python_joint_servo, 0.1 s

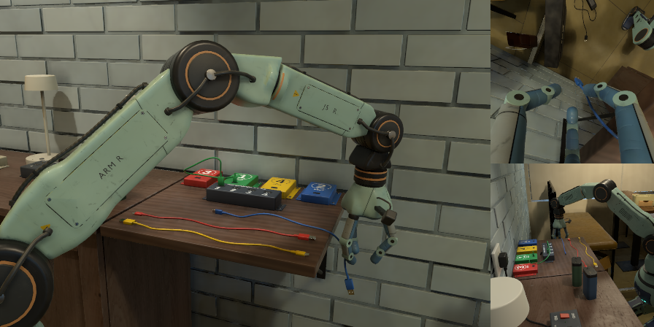R joints 53 34 70 13 69 -139, 386 -462 767, 0 2 -100, 14 99 2, 37, tips 0 -27 147, 23 14 146, -23 13 147. Torso joints 30. Base. Camera -418 -411 1159, 94 22 -26, 23 -97 1
arm.servo_j([0.924, 0.599, 1.215, 0.223, 1.207, -2.428])
arm.gripper.move(0.037)
arm.move_thumb(0.000, -0.027, 0.147)
arm.move_index(0.023, 0.014, 0.146)
arm.move_middle(-0.023, 0.013, 0.147)
torso.move(0.030)
base.move(0.000, 0.000, 0.000)

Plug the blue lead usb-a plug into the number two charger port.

arm.servo_j([0.909, 0.599, 1.269, 0.210, 1.147, -2.418])
arm.move_thumb(0.000, -0.026, 0.147)
